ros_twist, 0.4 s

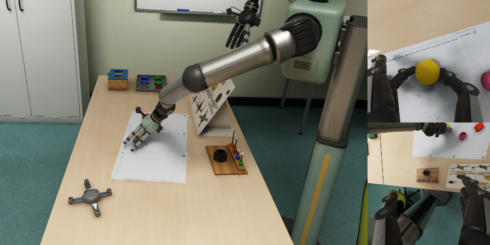R 338 -30 1203, 9 42 -90, 56 -77 -31, 126, tips 0 -75 145, 23 74 147, 0 74 147, -23 74 147. L 685 197 761, 57 0 -82, 1 -100 1, 44, tips 0 29 144, 23 -87 141, 0 -32 146, -23 -92 138. Base. Camera -70 1449 1610, 35 -81 -46, -90 -42 6

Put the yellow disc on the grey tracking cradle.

right_twist: {linear: {x: 0.000, y: 0.000, z: 0.000}, angular: {x: 0.00, y: 0.00, z: 0.00}}
right_gripper: {position: 0.126}
right_thumb: {thumb_x: 0.000, thumb_y: 0.000, thumb_z: 0.000}
right_index: {index_x: 0.000, index_y: 0.000, index_z: 0.000}
right_middle: {middle_x: 0.000, middle_y: 0.000, middle_z: 0.000}
right_ring: {ring_x: 0.000, ring_y: 0.000, ring_z: 0.000}
left_twist: {linear: {x: -0.041, y: 0.197, z: 0.034}, angular: {x: 0.01, y: -0.01, z: 0.39}}
left_gripper: {position: 0.029}
left_thumb: {thumb_x: 0.000, thumb_y: 0.000, thumb_z: 0.000}
left_index: {index_x: 0.000, index_y: 0.000, index_z: 0.000}
left_middle: {middle_x: 0.000, middle_y: 0.000, middle_z: 0.000}
left_ring: {ring_x: 0.000, ring_y: 0.000, ring_z: 0.000}
cmd_vel: {linear: {x: 0.000, y: 0.000}, angular: {z: 0.000}}
